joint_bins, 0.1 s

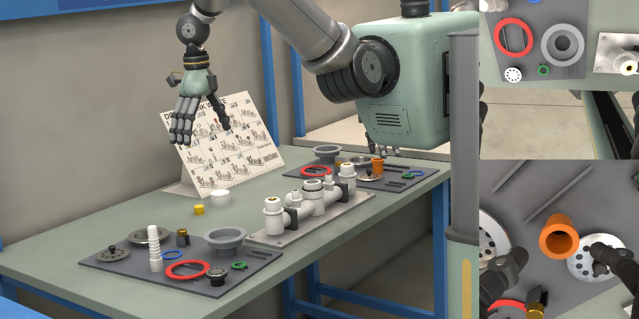R joints 115 72 -131 110 -71 1 -21, 438 -432 82, 0 0 -100, -83 55 0, 53, tips 0 -36 145, 23 101 131, 0 35 147, -23 102 129. L joints -14 137 23 124 -62 38 -121, 422 328 316, 0 0 -100, 0 -100 0, 126, tips 0 76 145, 23 -74 147, 0 -74 147, -23 -74 147. Torso joints 779. Base. Camera -712 1384 641, 67 -69 -25, -73 -68 -9

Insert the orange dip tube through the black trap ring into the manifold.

120 128 132 126 130 126 127 108 128 128 128 128 128 128 128 128 128 128 128 128 127 128 128 128 128 127 128 255 128 128 128 128 128 128 128 128 128 128 128 128 129 128 128 128
